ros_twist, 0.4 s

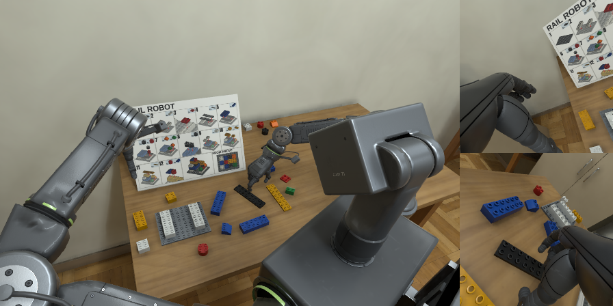R 449 -230 48, 1 0 -100, 6 100 0, 39, tips 13 5 96, 13 76 99, 5 37 62, -8 34 55, -18 33 50. L 540 176 316, 0 0 -100, -100 0 0, 81, tips 13 10 103, 18 -89 104, 3 -90 105, -11 -90 102, -24 -88 86. Base. Camera 0 328 789, 56 -52 -64, -65 -76 4

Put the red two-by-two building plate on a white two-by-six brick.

right_twist: {linear: {x: -0.013, y: -0.247, z: -0.016}, angular: {x: 0.00, y: -0.01, z: 0.26}}
right_gripper: {position: 0.029}
right_thumb: {thumb_x: 0.000, thumb_y: 0.011, thumb_z: -0.005}
right_index: {index_x: 0.000, index_y: -0.018, index_z: -0.015}
right_middle: {middle_x: 0.000, middle_y: 0.000, middle_z: 0.000}
right_ring: {ring_x: 0.000, ring_y: 0.000, ring_z: 0.000}
right_little: {little_x: 0.000, little_y: 0.000, little_z: 0.000}
left_twist: {linear: {x: 0.000, y: 0.000, z: 0.000}, angular: {x: 0.00, y: 0.00, z: 0.00}}
left_gripper: {position: 0.081}
left_thumb: {thumb_x: 0.000, thumb_y: 0.000, thumb_z: 0.000}
left_index: {index_x: 0.000, index_y: 0.000, index_z: 0.000}
left_middle: {middle_x: 0.000, middle_y: 0.000, middle_z: 0.000}
left_ring: {ring_x: 0.000, ring_y: 0.000, ring_z: 0.000}
left_little: {little_x: 0.000, little_y: 0.000, little_z: 0.000}
cmd_vel: {linear: {x: 0.000, y: 0.000}, angular: {z: 0.000}}
